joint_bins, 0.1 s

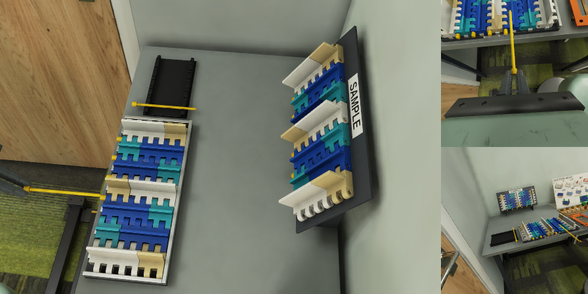R joints -82 13 18 127 -51 62 134, 124 380 896, 64 1 -76, 1 -100 0, 10. Torso joints 401. Base. Camera 568 16 1695, -5 53 -84, 99 10 0

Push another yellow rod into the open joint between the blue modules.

126 134 128 133 123 123 140 1 128 128 128 128
